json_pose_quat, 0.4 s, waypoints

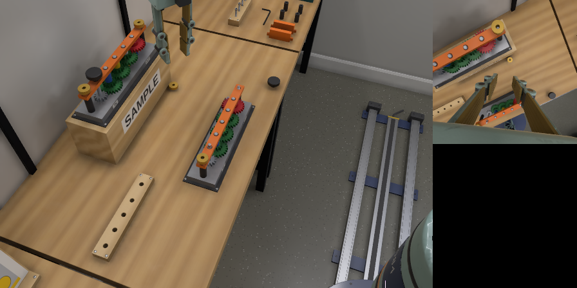R 781 -313 205, 5 -4 -100, -57 -82 0, 46. Camera 379 448 878, 22 -58 -78, -94 -35 0
{"arm": {"position": [0.781, -0.313, 0.205], "rotation": [0.011, 0.953, -0.301, 0.031], "gripper": 0.046}}

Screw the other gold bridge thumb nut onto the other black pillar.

{"arm": {"position": [0.816, -0.361, 0.182], "rotation": [0.003, 0.998, -0.045, 0.049]}}
